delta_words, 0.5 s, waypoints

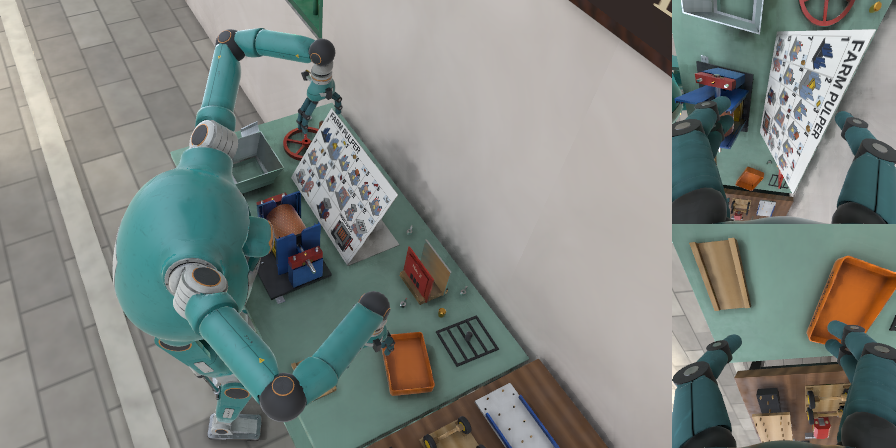R 132 1424 735, 0 100 0, 90 0 43, 96, tips 0 -57 146, 12 56 147, -12 56 147. L 1 1232 1416, 0 100 0, 79 0 61, 116, tips 0 67 145, 12 -66 146, -12 -66 146. Base. Camera 1581, 3 77 63, 100 -4 0

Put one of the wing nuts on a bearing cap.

R right 36 down 21 away 67 ccw 35 close 31t500512500i500479500m500479500 L right 0 open 1t500500500i500500501m500501501 B500500500
